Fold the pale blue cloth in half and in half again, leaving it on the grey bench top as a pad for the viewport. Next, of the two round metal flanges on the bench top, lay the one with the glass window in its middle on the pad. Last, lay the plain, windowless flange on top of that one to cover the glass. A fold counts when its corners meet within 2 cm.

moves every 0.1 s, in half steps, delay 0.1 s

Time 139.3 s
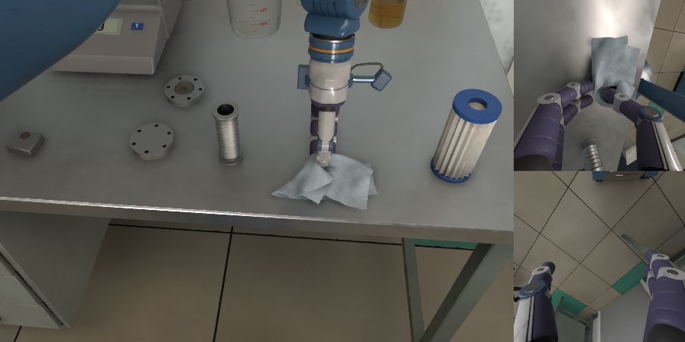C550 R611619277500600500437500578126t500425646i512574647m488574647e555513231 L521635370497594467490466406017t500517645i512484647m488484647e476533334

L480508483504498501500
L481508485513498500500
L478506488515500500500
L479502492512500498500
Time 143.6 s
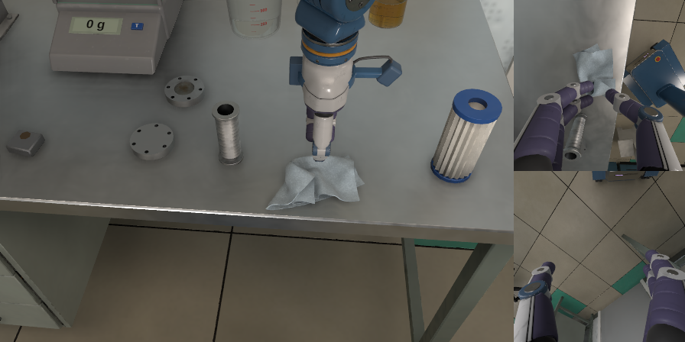C550 R611619277500600500437500578126t500425646i512574647m488574647e555513231 L518618360500600501490501401017t500517645i512484647m488484647e472498321

Lt500524500i500475500m500475500
Lt500516500
hold
hold
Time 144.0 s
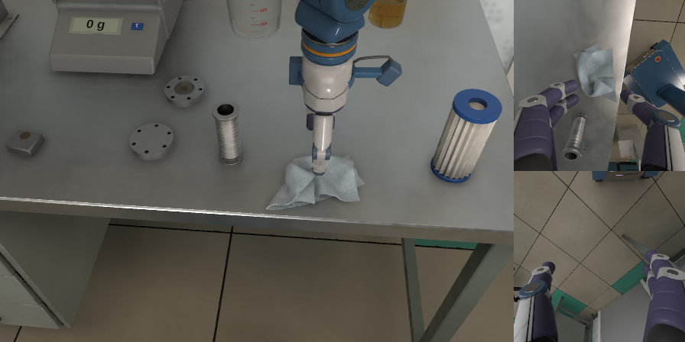C550 R611619277500600500437500578126t500425646i512574647m488574647e555513231 L518618360500600501490501401064t500541646i512460647m488460647e472498321

Lm500499500
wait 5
L496498499
hold
hold
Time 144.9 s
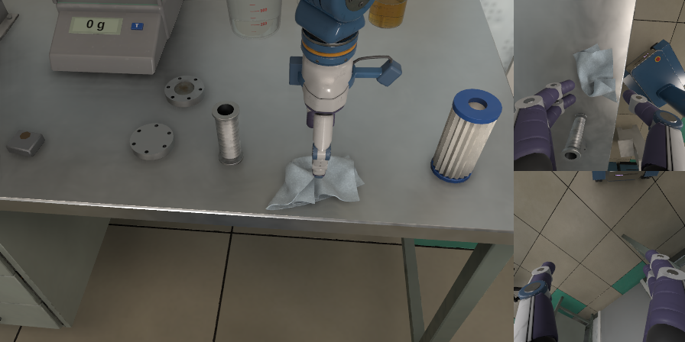C550 R611619277500600500437500578126t500425646i512574647m488574647e555513231 L518618360500600501490501401069t500544646i512457647m488457647e472498321

L496502501500516500500t500494500i500506500m500506500
L497504503500532500500t500488500i500512500m500512500
L497504503500536500500t500488500i500512500m500512500
L497504503501536502500t500499500i500501500m500501500
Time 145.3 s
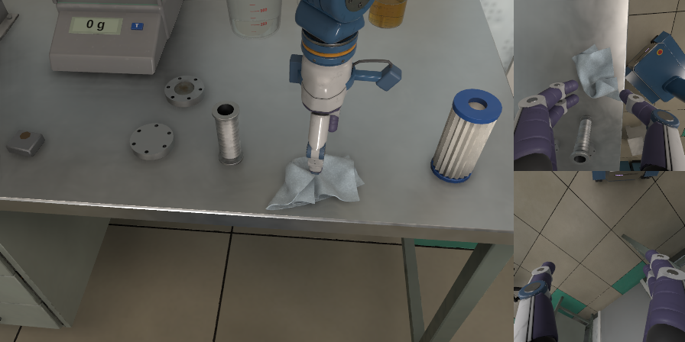C550 R611619277500600500437500578126t500425646i512574647m488574647e555513231 L518619361500600500475501403055t500536646i512464647m488464647e472499322

L497506503501538502500t500491498i500507499m500507499
L499506502500538500500t500496500i500505500m500505500
L499504502498538501500t500489498i500509499m500508499
L497504503499536502500t500500501i500502500m500502500
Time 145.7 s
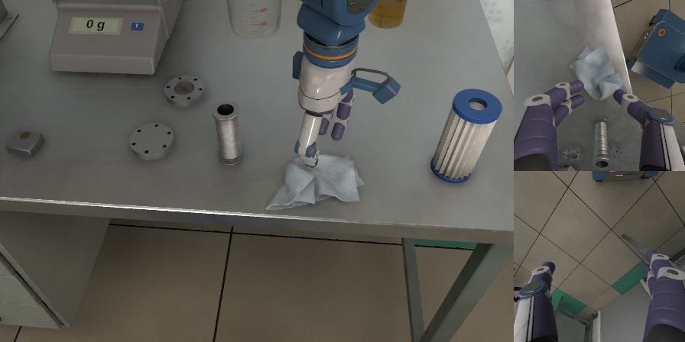C550 R611619277500600500437500578126t500425646i512574647m488574647e555513231 L519620362500600500450500414041t500529645i512471647m488471647e472501322

L497504503501536502500
L497504503500536500500
L497504503500538500500t500502500
L497504503500538500500
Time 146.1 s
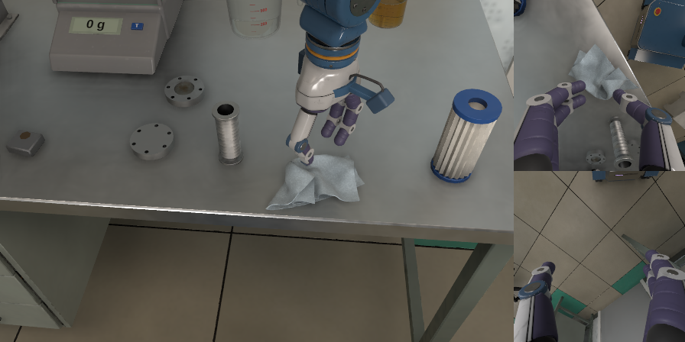C550 R611619277500600500437500578126t500425646i512574647m488574647e555513231 L519622363499600499428499430039t500529646i512472647m488472646e473503323

L499504502498538501500
L499504502499536502500
L497504503501536502500
L497504503500538500500
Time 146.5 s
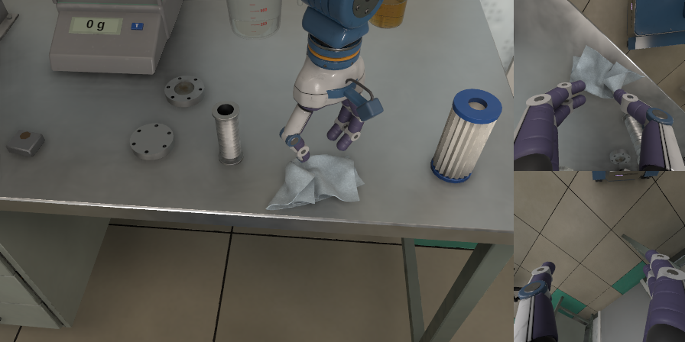C550 R611619277500600500437500578126t500425646i512574647m488574647e555513231 L519623364497600499412497453040t500530646i512472647m488472646e474504324

L497504503500536500500
L497504503500536500500
L497504503501536502500
L497506503499536502500
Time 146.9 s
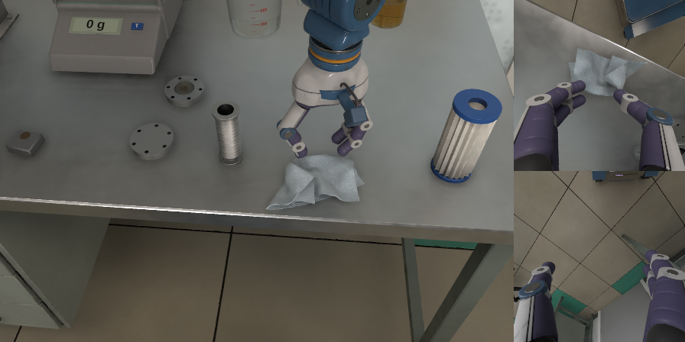C550 R611619277500600500437500578126t500425646i512574647m488574647e555513231 L520624365497600499402497479040t500530646i512472647m488472646e475506324

L498504501498536501500
L498504501500534500500
L496502501500522500500
hold
